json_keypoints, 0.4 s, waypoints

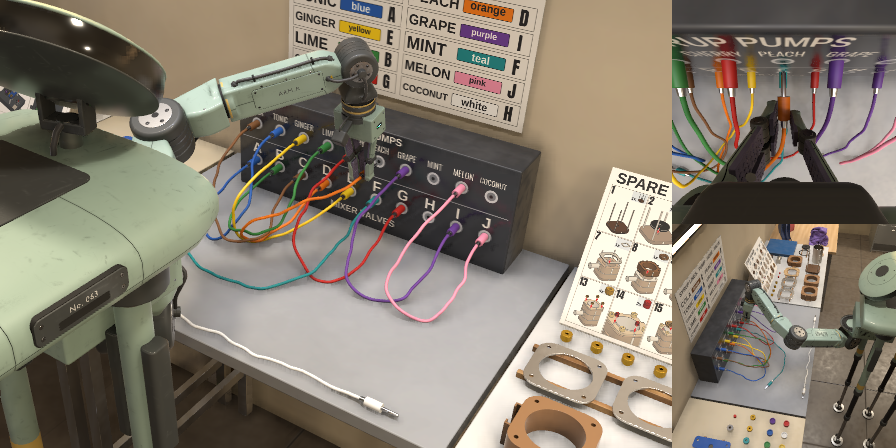R 828 -31 177, 22 0 -97, 0 -100 0, 15. Base. Camera -423 -712 923, 73 43 -52, 53 -85 4
{"arm": {"points": [801.3, -31.3, 293.6, 828.2, -13.6, 176.7, 828.3, -48.3, 176.7]}, "base": [0.0, 0.0, 0.000]}

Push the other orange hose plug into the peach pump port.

{"arm": {"points": [804.5, -30.2, 294.3, 831.2, -19.8, 177.3, 831.2, -39.8, 177.3]}, "base": [0.1, 0.0, 0.000]}
